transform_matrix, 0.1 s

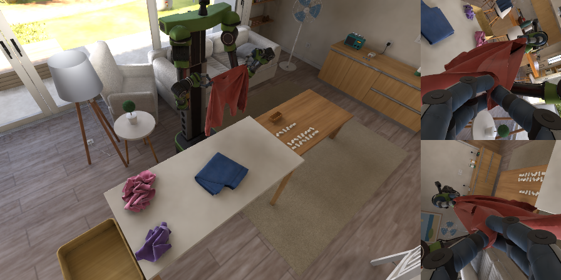R 359 -208 1297, 20 92 -34, 34 -40 -85, 0, tips 0 -3 145, 12 3 147, -12 6 147. L 341 150 1297, 14 -93 -34, -52 -36 78, 0, tips 0 7 146, 12 -5 147, -12 -4 148. Base. Camera 1320 -1034 2140, -49 45 -75, 62 78 5
right matrix: 0.918 0.341 0.204 0.359 -0.056 -0.395 0.917 -0.208 0.393 -0.853 -0.343 1.297; gripper: 0.000; thumb: 0.000 -0.003 0.145; index: 0.012 0.003 0.147; middle: -0.012 0.006 0.147
left matrix: 0.842 -0.521 0.139 0.341 -0.068 -0.357 -0.932 0.150 0.535 0.775 -0.336 1.297; gripper: 0.000; thumb: 0.000 0.007 0.146; index: 0.012 -0.005 0.147; middle: -0.012 -0.004 0.148
base: 0.000 0.000 0.000

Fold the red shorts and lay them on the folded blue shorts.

right matrix: 0.919 0.304 0.251 0.357 -0.110 -0.416 0.903 -0.208 0.379 -0.857 -0.349 1.267; thumb: 0.000 0.030 0.122; index: 0.012 -0.022 0.131; middle: -0.012 -0.021 0.131
left matrix: 0.869 -0.464 0.169 0.339 -0.023 -0.380 -0.925 0.150 0.494 0.800 -0.341 1.266; thumb: 0.000 -0.026 0.123; index: 0.012 0.021 0.131; middle: -0.012 0.024 0.131
